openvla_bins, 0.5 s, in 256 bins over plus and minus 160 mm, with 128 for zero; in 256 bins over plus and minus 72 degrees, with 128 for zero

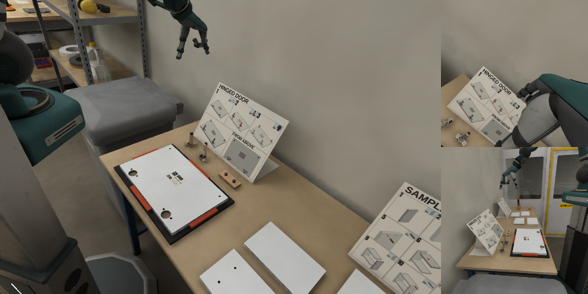R -90 -315 835, -10 78 62, 75 -35 56, 72, tips 15 -12 123, 15 105 124, 6 44 74. Base. Camera 1562, 10 -78 -62

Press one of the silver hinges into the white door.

122 155 226 104 91 104 150 128 136 129 128 119 129 128 128 128 128 128 128
